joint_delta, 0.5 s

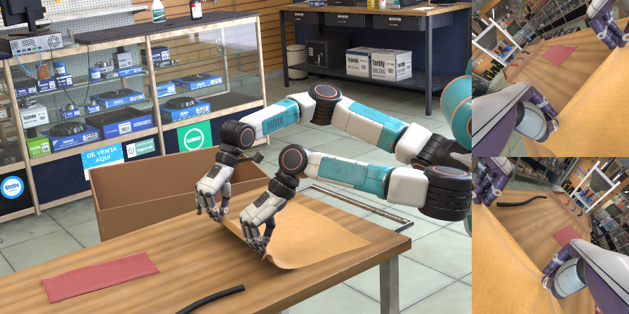R joints -20 118 33 84 110 -49 4, 648 -440 66, 0 0 -100, 99 11 0, 0, tips 15 39 122, 22 52 120, 4 49 124, -12 48 120, -28 74 108. L joints 119 -12 -88 54 73 -72 50, 671 -229 67, 1 1 -100, -94 34 0, 0, tips 15 -39 122, 22 -53 120, 4 -50 124, -12 -47 119, -27 -50 106. Torso joints 148. Camera 1391 851 725, -51 -80 -32, -82 56 -10

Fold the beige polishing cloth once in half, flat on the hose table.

R588463482552471443524501t501516493i499492497m500494497l500500500 L529529520587505455551500t502484493i499508497m500506497r500500500l500499500
